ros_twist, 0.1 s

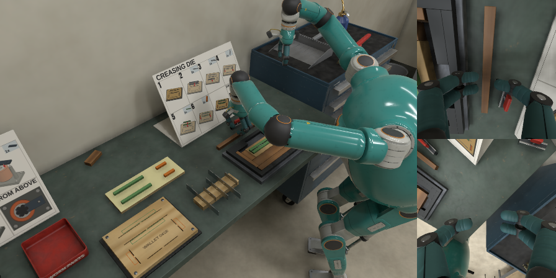R 396 -286 212, 0 0 -100, 12 -99 0, 44, tips 0 -31 130, 12 30 131, -12 30 131. L 555 0 37, 0 0 -100, 81 -59 0, 24, tips 0 21 130, 12 -20 131, -12 -20 131. Base. Camera 478 1067 921, 13 -74 -66, -98 -17 -1

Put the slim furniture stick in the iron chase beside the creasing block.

right_twist: {linear: {x: 0.000, y: 0.000, z: 0.000}, angular: {x: 0.00, y: 0.00, z: 0.00}}
right_gripper: {position: 0.044}
right_thumb: {thumb_x: 0.000, thumb_y: 0.000, thumb_z: 0.000}
right_index: {index_x: 0.000, index_y: 0.000, index_z: 0.000}
right_middle: {middle_x: 0.000, middle_y: 0.000, middle_z: 0.000}
left_twist: {linear: {x: -0.002, y: 0.002, z: -0.009}, angular: {x: 0.00, y: 0.00, z: 0.00}}
left_gripper: {position: 0.023}
left_thumb: {thumb_x: 0.000, thumb_y: 0.000, thumb_z: 0.000}
left_index: {index_x: 0.000, index_y: 0.000, index_z: 0.000}
left_middle: {middle_x: 0.000, middle_y: 0.000, middle_z: 0.000}
cmd_vel: {linear: {x: 0.000, y: 0.000}, angular: {z: 0.00}}
